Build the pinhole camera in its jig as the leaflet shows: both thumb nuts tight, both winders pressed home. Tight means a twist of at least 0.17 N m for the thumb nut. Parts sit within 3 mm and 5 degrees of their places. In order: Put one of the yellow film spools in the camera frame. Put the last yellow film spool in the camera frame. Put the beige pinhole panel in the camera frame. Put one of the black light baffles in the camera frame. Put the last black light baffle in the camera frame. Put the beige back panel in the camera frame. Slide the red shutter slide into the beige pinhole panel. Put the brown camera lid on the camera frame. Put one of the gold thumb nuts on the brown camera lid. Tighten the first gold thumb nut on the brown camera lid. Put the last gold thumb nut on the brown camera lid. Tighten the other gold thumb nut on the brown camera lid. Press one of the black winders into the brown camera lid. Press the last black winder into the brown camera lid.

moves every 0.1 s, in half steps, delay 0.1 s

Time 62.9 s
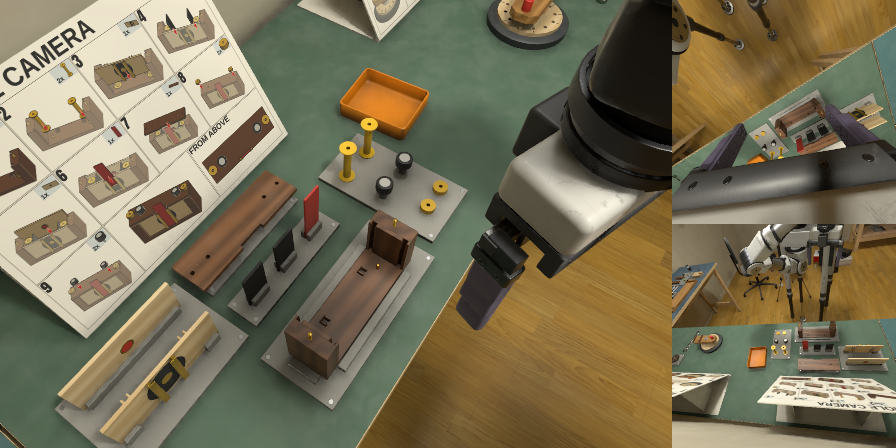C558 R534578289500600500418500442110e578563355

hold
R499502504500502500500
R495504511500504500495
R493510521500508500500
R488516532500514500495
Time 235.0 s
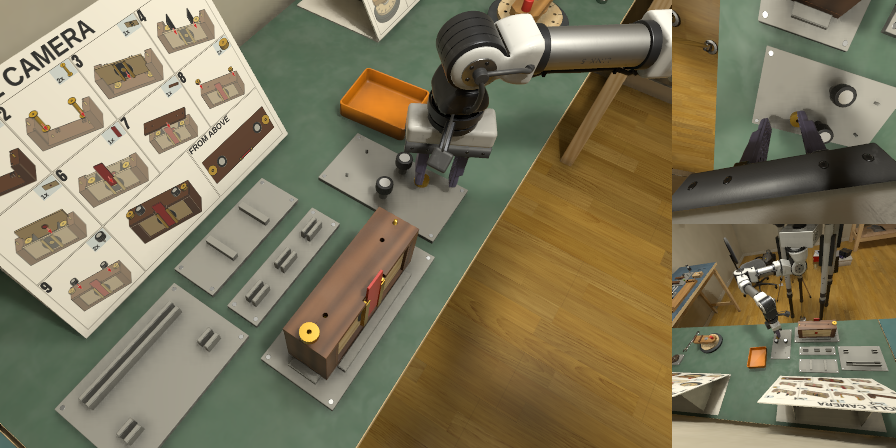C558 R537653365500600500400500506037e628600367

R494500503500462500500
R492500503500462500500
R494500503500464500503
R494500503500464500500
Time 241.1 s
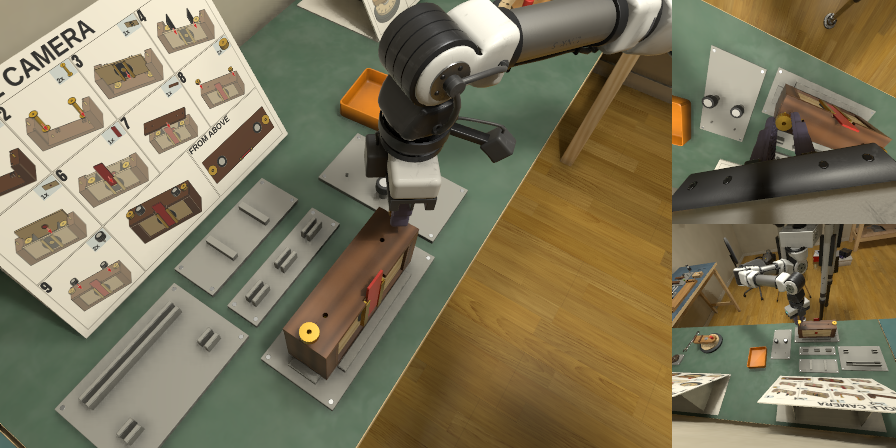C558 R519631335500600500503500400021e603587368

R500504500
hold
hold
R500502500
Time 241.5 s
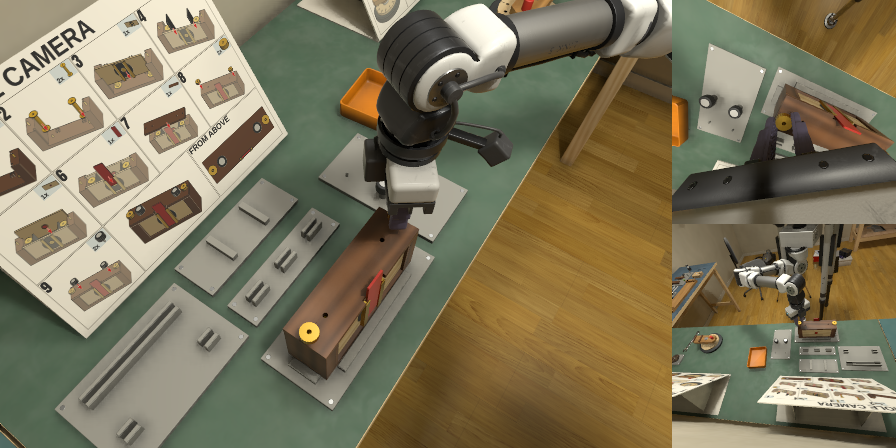C558 R519632335500600500504500400021e602587368

R500506500
R500510500
R500510500
R500508500
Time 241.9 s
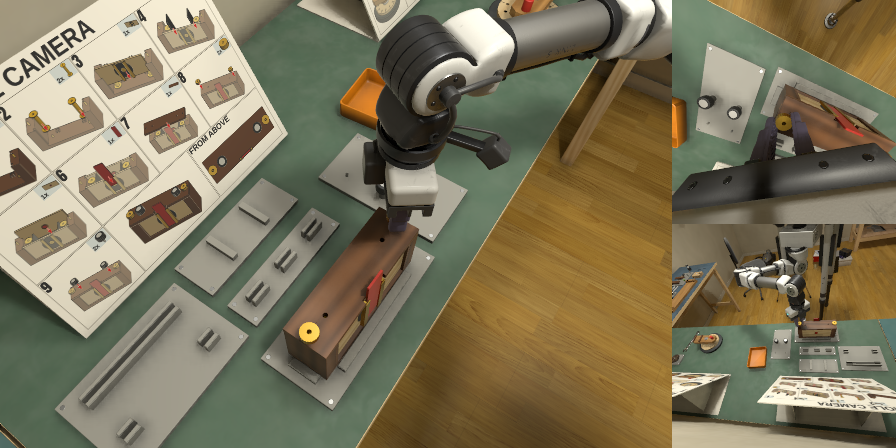C558 R519634335500600500504500400021e602588368

R500508500
hold
hold
R500504500500516500500
R500504500500538500500
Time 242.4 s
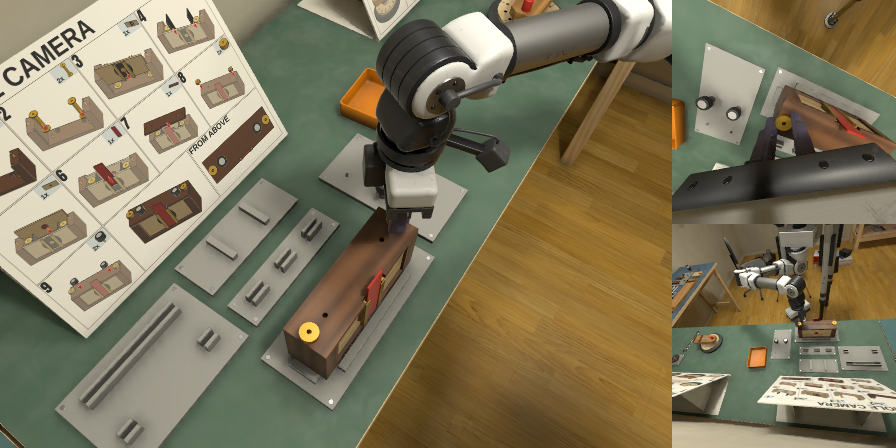C558 R519635335500600500504500400021e603588369

R500504500500562500500
R500504500500578500500
R500504500500586500500
R500504500500588500500
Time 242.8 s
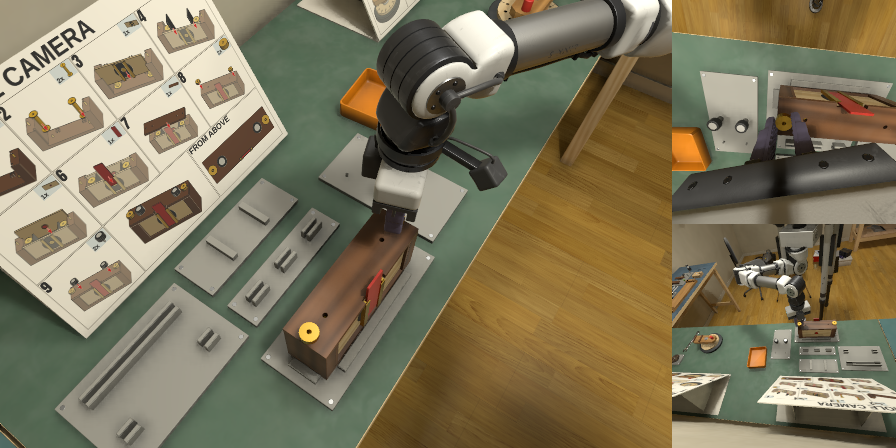C558 R519635335499600500466500406021e603585368

R500504500500588500500
R500504500500588500500e505466489
R500504500500588500500
R500504500500588500500
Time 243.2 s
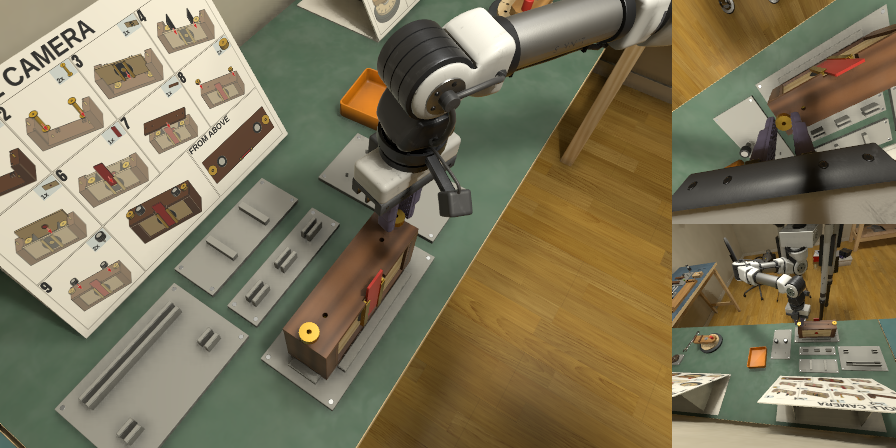C558 R519635336500600500417500444021e604579366

R500504500500588500500e498502500
R500504500500588500500
R498504500500588500500
R500504500500588500500e498506502
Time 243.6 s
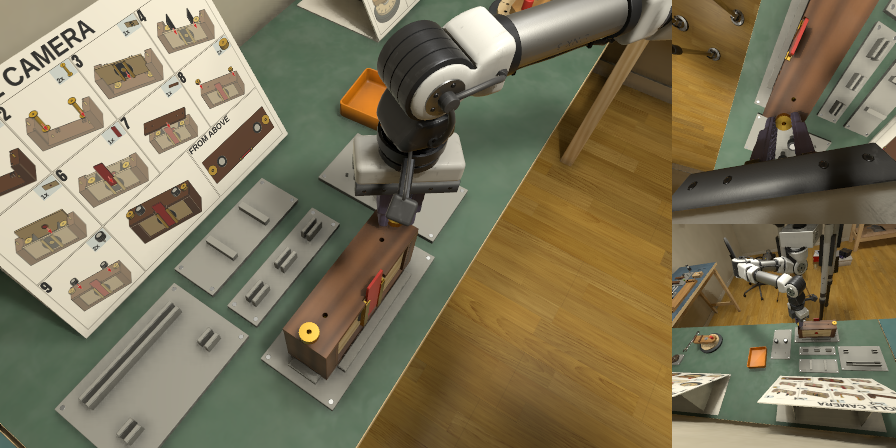C558 R519635336500600500400500503021e605577365

R498504500500588500500
R498504500498588500500
R500504500500590500500e500504502
R500504500500590500500e499514504
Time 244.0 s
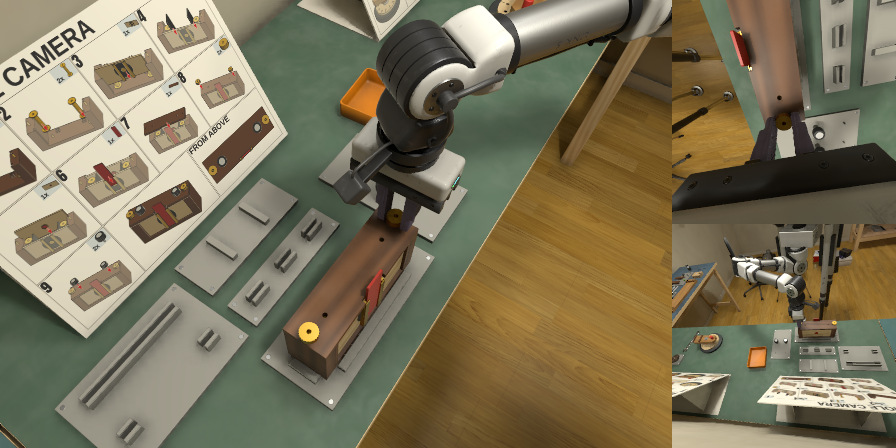C558 R519635336500600500426500567021e605576365

R500504500500588500500
R498504500500588500500e498508502
R498504500500588500500
R498504500500588500500e500494498
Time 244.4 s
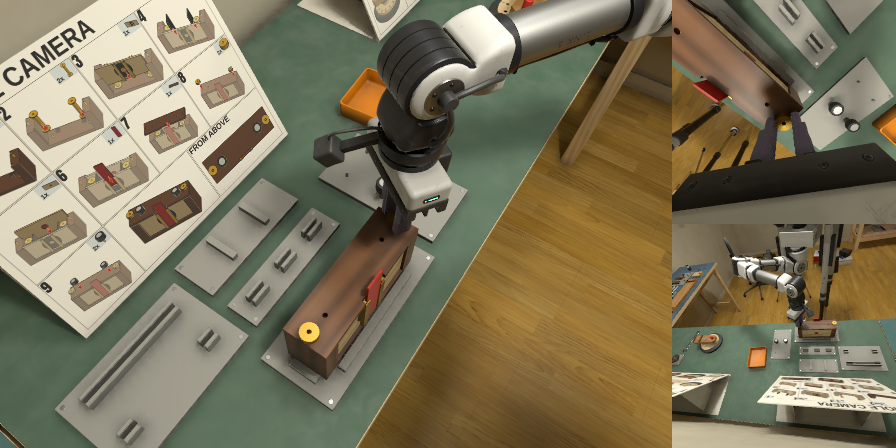C558 R519635336500600500472500596021e605576365

R500504500500588500500e500504502
R500504502500588500500e499510504
R498504502500588500500
R498504502500588500500e500498498
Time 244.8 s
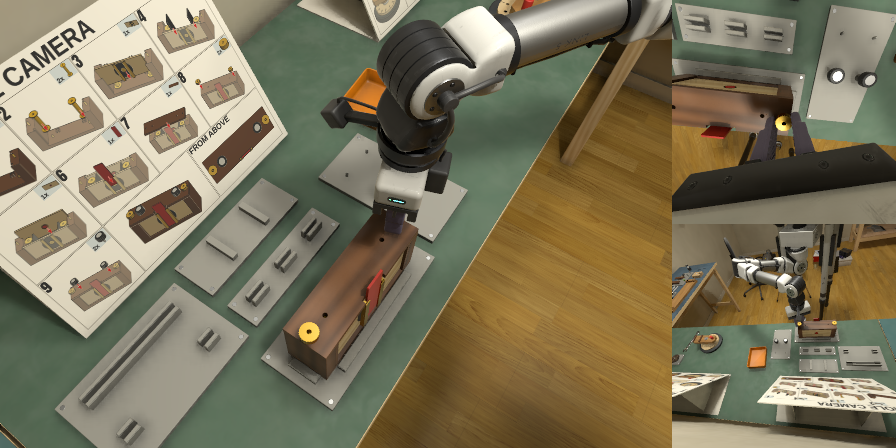C558 R519635336500600500533500594021e605577366

R500504502500588500500e500508502
R500504502500588500500
R500504502502588500500e498506502
R498504502502588500500e496510503
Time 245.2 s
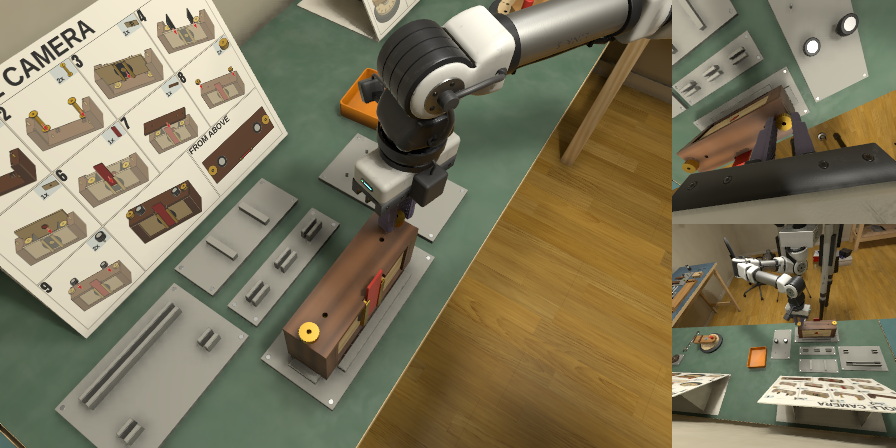C558 R520635336500600499587500550021e605576365

R498504502500586500500
R498504502500588500500e500496498
R500504502500588500500e498508502
R498502502500588500500
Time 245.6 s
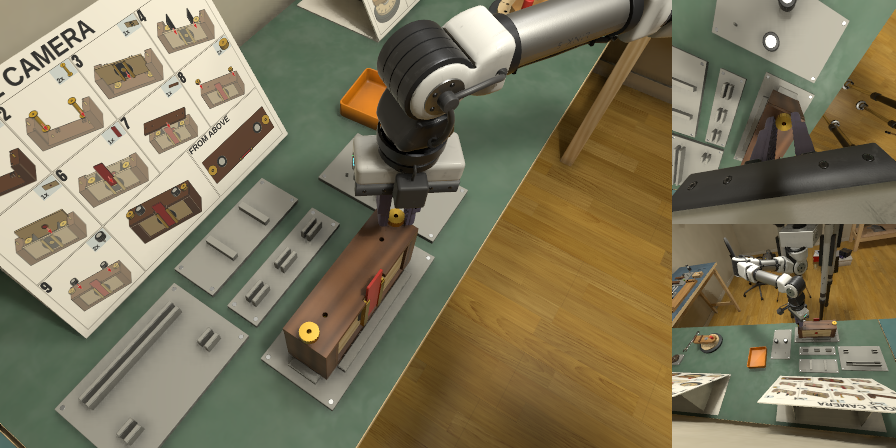C558 R520635336500600500600500498021e605576365

R500502500500588500500
R500502500500586500500
R500502500500570500500e501478492
R500502500500550500500
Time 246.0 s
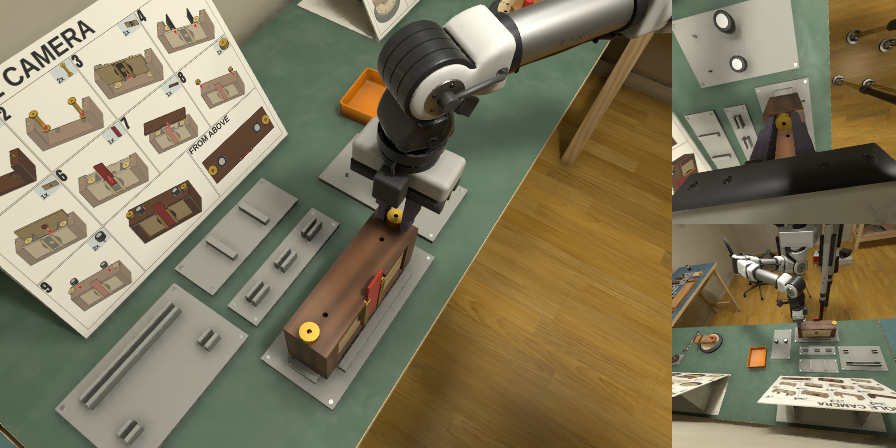C558 R519635335499600500580500440021e605573364

R500502500500528500500
hold
hold
hold
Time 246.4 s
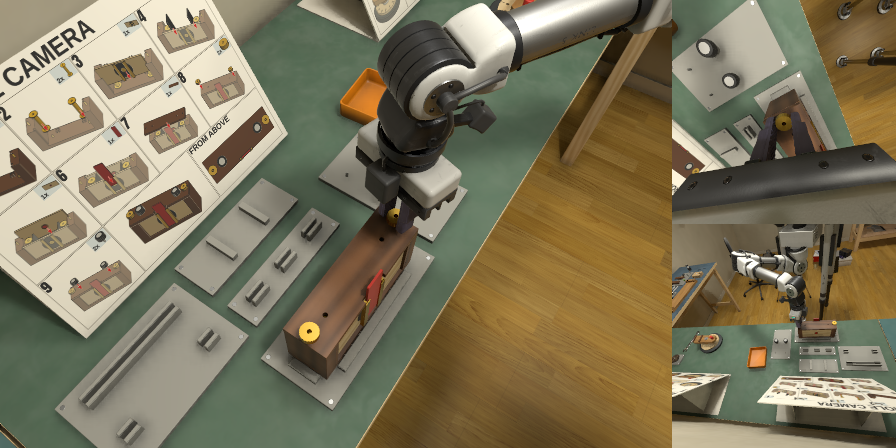C558 R519635335499600500563500422021e605571363

R500502500500498500515
R500502500500498500507
hold
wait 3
R500500500500488500500
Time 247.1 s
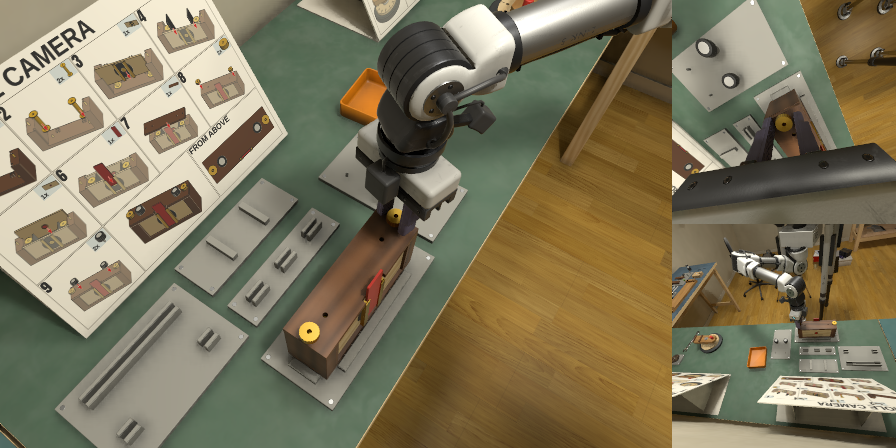C558 R519635335499600500563500423028e605571363

R500500500500466500500
R500500500500438500500
R500500500500412500500
R500502500500394500500e494542515
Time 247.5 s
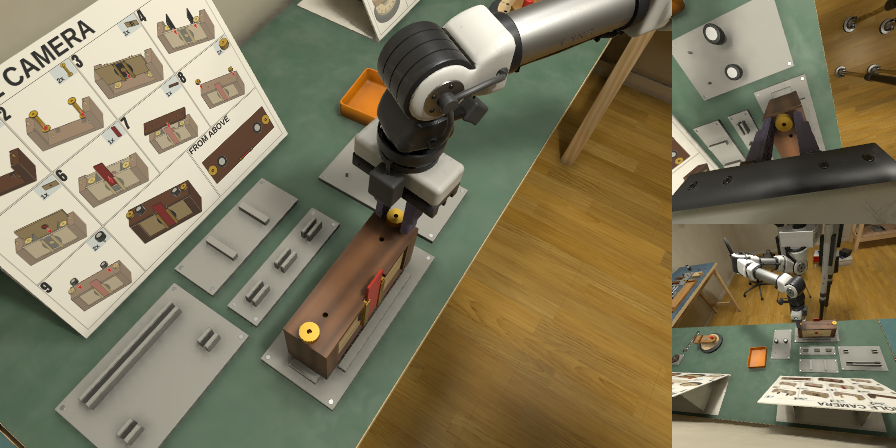C558 R519635335500600500579500439028e605573364

R500502500500388500500
R500500500500388500500
R500500500500388500500
R498500500500388500500e491538509
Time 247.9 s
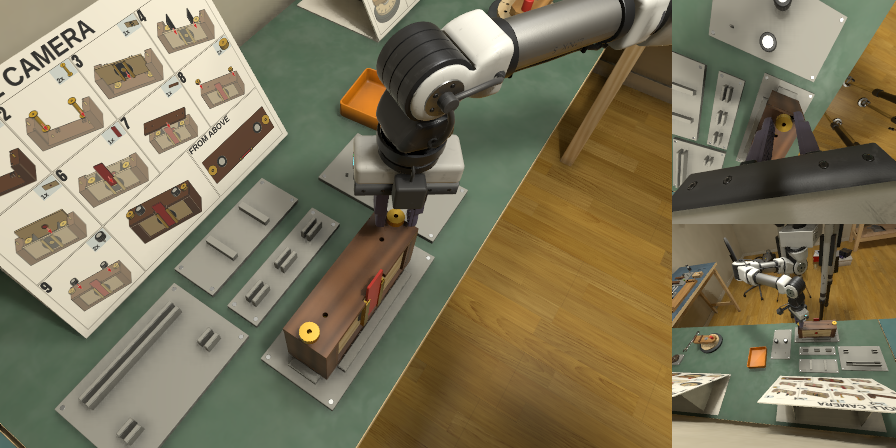C558 R520635336500600499599500512028e604581367

R500502500500388500500
R500500500500388500500
R500500500500388500500
R500500500500388500500
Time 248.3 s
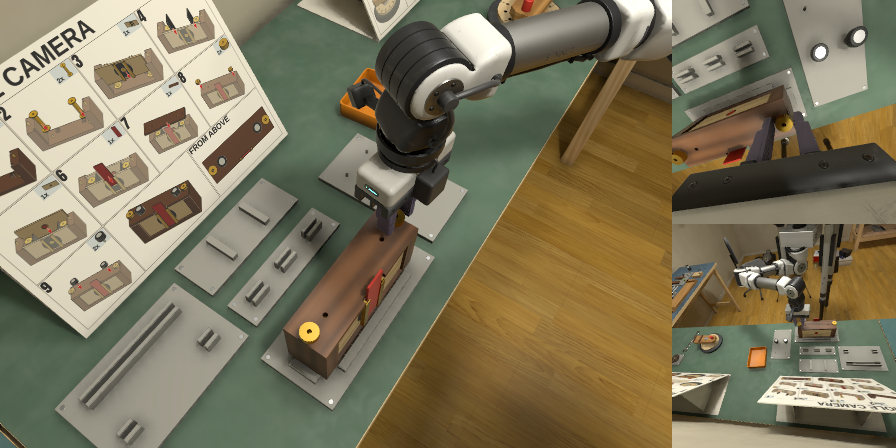C558 R519635336501600499552500586028e602590369

R500500500500388502500e500502500
R500502500500388502500
R502502500500388500500e500506500
R500502498500388500500e502492498
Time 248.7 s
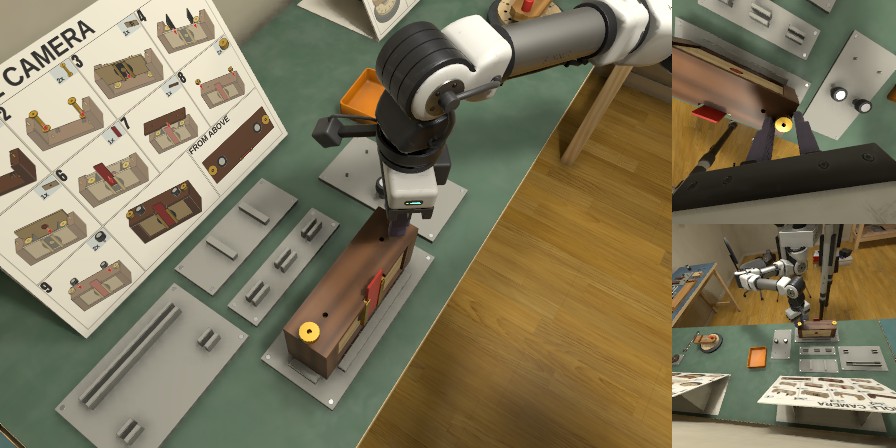C558 R519635336500600500484500599028e602591369

R500500500500388500500
R500498500500388500500
R500500500500388500500e500498500
R500502502500388500500e504486497
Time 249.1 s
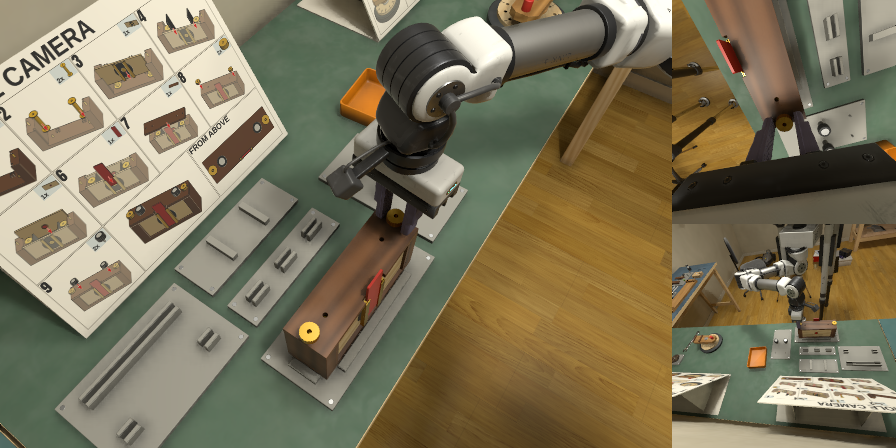C558 R519635336500600500418500557028e602592369

R502500500500388500500
R500500500500388500500e498508502
R498500500500388500500e500494500
R500500500500388500500
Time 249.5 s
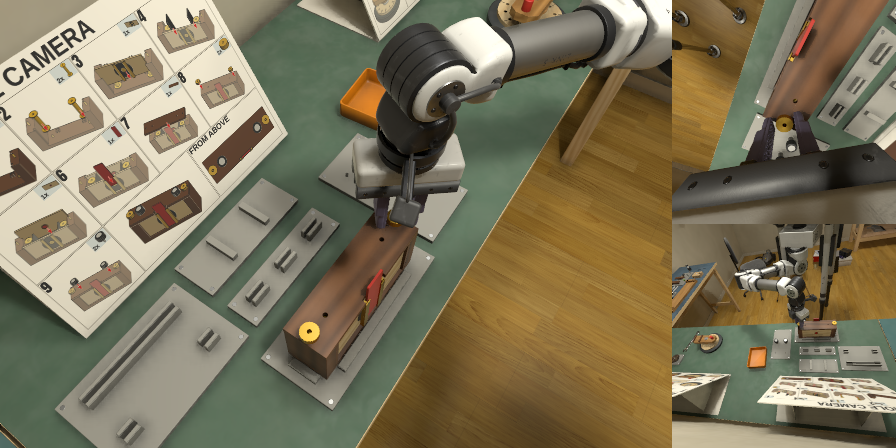C558 R519635336500600500404500471028e602591369

R500500500500388500500e500502500
R498500500500388500500e502490498
R500498500500390500500
R500498500500400500500
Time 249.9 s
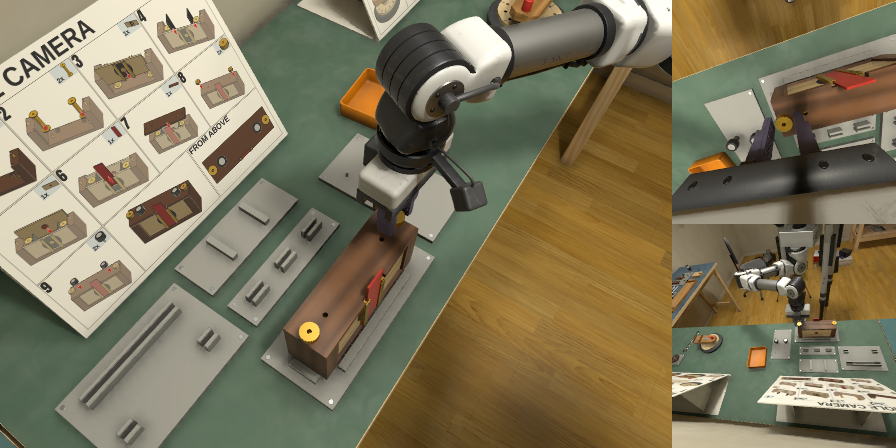C558 R519636336500600500446500416028e602590369

R500500500500422500500
R500502500500450500500
R500500500500476500500
R500500500
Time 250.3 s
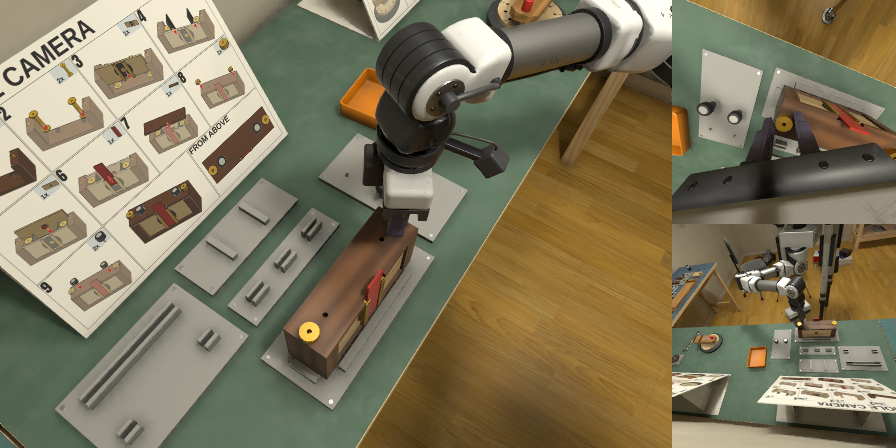C558 R519635335500600500500500400028e601594369

hold
R500500500500502500493
hold
hold
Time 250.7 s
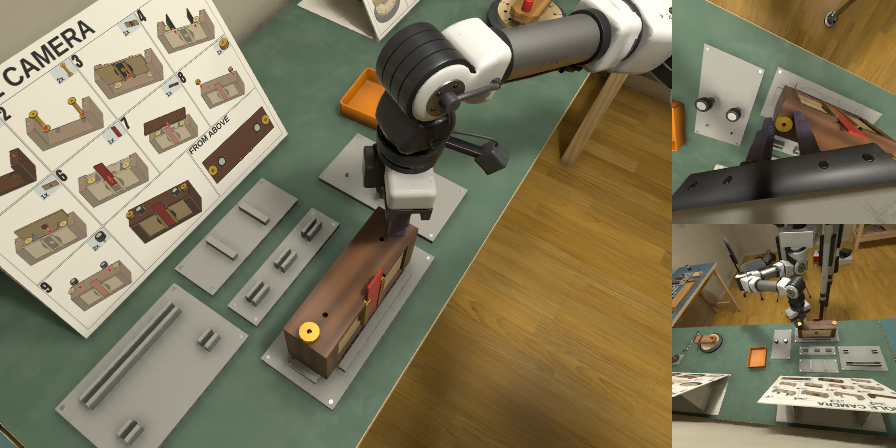C558 R519635335500600500502500400027e601594369

R500500500500500500493
hold
hold
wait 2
R500500500500518500500
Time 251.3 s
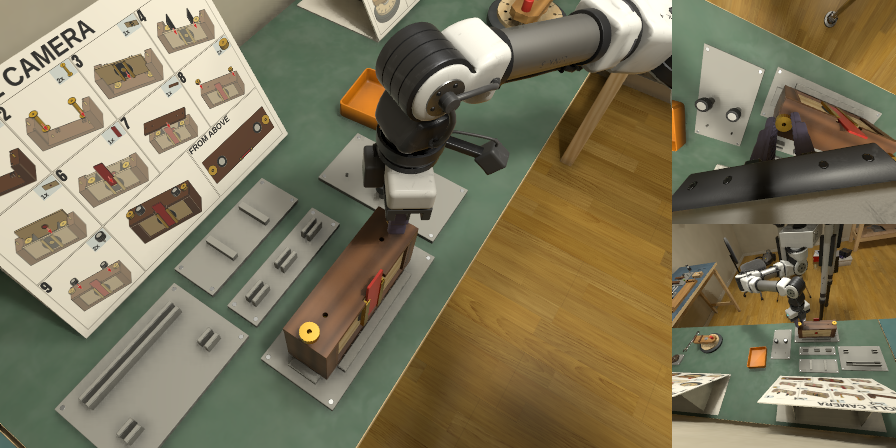C558 R519635335500600500502500400020e601594369

R500500500500540500500
R500500500500564500500
R500500500500580500500
R500500500500590500500
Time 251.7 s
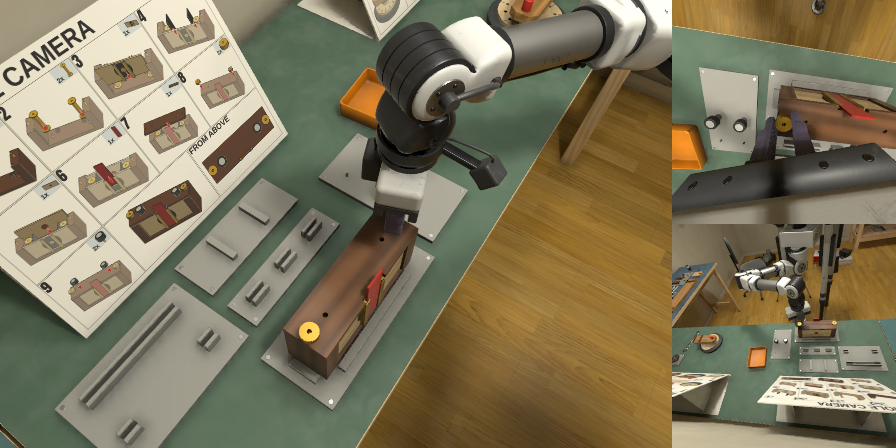C558 R519635335500600500469500405020e602592369

R500500500500592500500
R500500500500592500500
R500500500500592500500
R500500500500592500500
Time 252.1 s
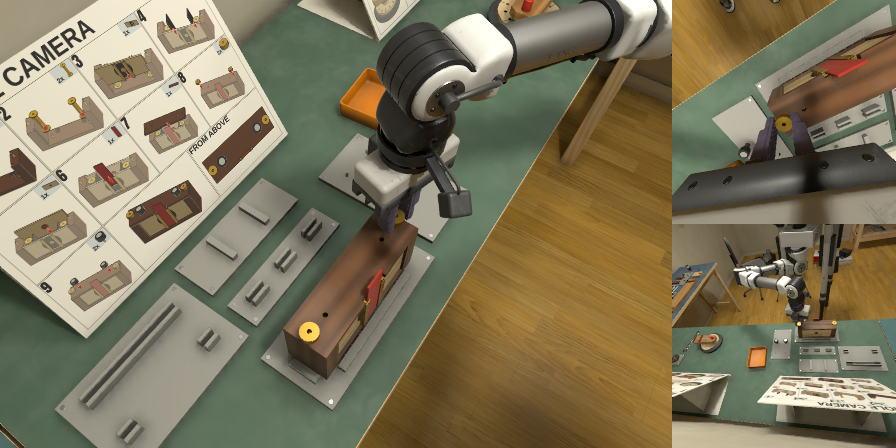C558 R519635336500600500418500443020e603587368

R500500500500592500500
R500502500500592500500
R500502500500592500500
R500502500500592500500e504462487
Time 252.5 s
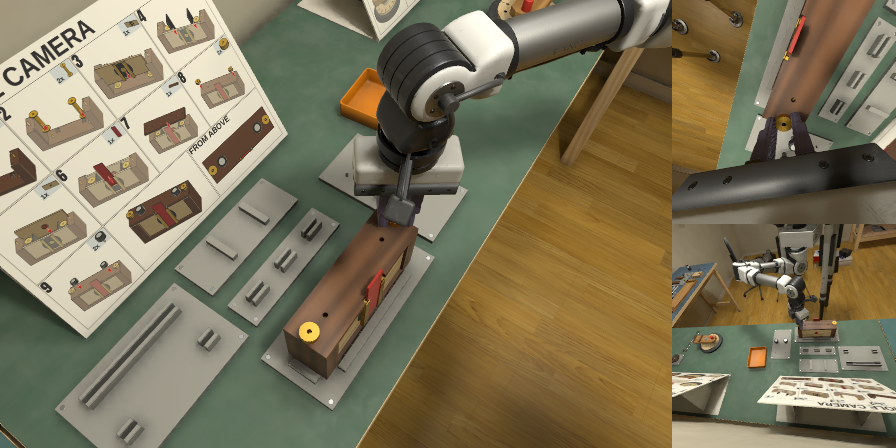C558 R519635336500600500400500506020e604581367

R500502500500592500500e501482494
R500502500500592500500e498502500
R500502500500592500500
R498502498500592500500e500492498
